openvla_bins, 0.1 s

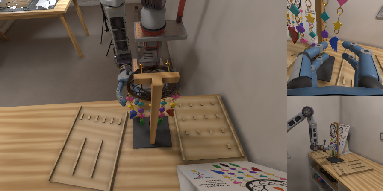R -60 26 638, 17 91 -37, -97 8 -24, 37, tips 19 -26 146, 18 27 146, -18 27 147, -18 -27 147. Base. Camera 1551, -2 -56 -83

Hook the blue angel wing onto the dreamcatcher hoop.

129 122 128 126 128 125 87 128 130 128 128 126 128 128 126 128 128 130 128 128 128 128
